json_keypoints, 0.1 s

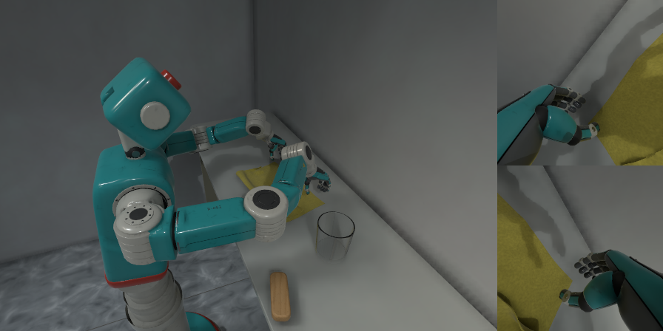R 500 -7 45, 0 0 -100, 99 16 0, 33, tips 10 9 82, 14 52 83, 3 52 83, -8 52 81, -18 53 72. L 478 192 42, 0 0 -100, -99 -16 0, 30, tips 10 -11 82, 14 -51 82, 2 -52 83, -9 -52 81, -18 -53 72. Camera 136 -535 546, 26 79 -56, 94 -33 -3
{"right": {"points": [500.5, -7.4, 165.0, 474.4, -11.3, 45.0, 526.4, -2.8, 45.0], "thumb": [9.7, 9.4, 81.9], "index": [14.1, 51.7, 82.9], "middle": [2.5, 52.0, 82.7], "ring": [-8.3, 52.4, 80.7], "little": [-18.1, 53.4, 72.1]}, "left": {"points": [478.9, 191.8, 161.5, 453.6, 188.1, 41.6, 503.1, 195.9, 41.4], "thumb": [9.9, -11.4, 81.8], "index": [13.8, -50.6, 82.4], "middle": [2.5, -52.1, 82.8], "ring": [-8.5, -52.3, 80.5], "little": [-17.7, -53.3, 71.8]}}

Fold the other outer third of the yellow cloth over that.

{"right": {"points": [512.4, -5.2, 164.2, 487.0, -9.2, 44.0, 538.9, -0.8, 44.3], "thumb": [9.7, 9.5, 81.6], "index": [14.1, 52.1, 82.7], "little": [-17.9, 53.0, 72.0]}, "left": {"points": [478.9, 191.9, 161.3, 452.6, 188.1, 41.4, 503.9, 196.3, 41.2], "thumb": [9.7, -10.7, 81.9], "index": [13.8, -51.7, 82.4], "middle": [2.5, -51.5, 82.4], "ring": [-8.6, -52.2, 80.5], "little": [-18.1, -54.2, 71.9]}}
